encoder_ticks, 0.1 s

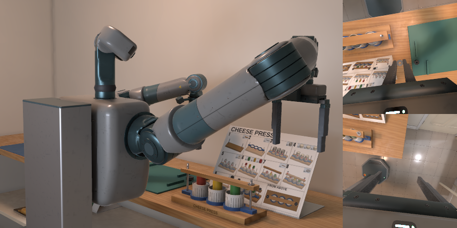R joints 17 118 4 120 -55 94 -152, 352 -482 330, 0 0 -100, 0 -100 0, 128. L joints 91 31 -74 98 -88 106 68, 613 144 190, 1 0 -100, -1 100 0, 22. Torso joints 705. Base. Camera -814 -1181 592, 69 71 -14, 72 -70 1
2243,3395,2093,3415,1421,3121,320,128,3081,2397,1207,3161,1051,3254,2822,22,705,0,0,2048

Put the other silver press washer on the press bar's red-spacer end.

2243,3395,2093,3415,1420,3121,320,128,3110,2375,1230,3250,1122,3278,2949,12,705,0,0,2048
